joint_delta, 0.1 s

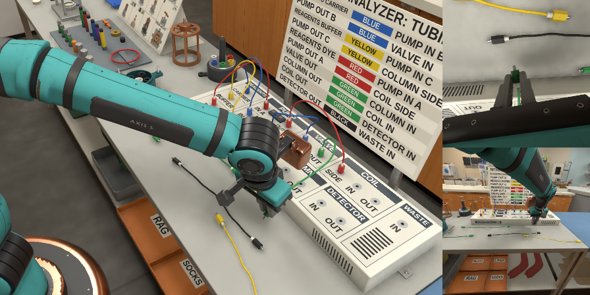R joints 44 5 105 14 60 -55, 574 -434 67, 28 3 -96, -9 100 0, 14. Camera 105 -848 769, 48 59 -65, 78 -63 0

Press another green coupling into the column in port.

R497476507514473575486
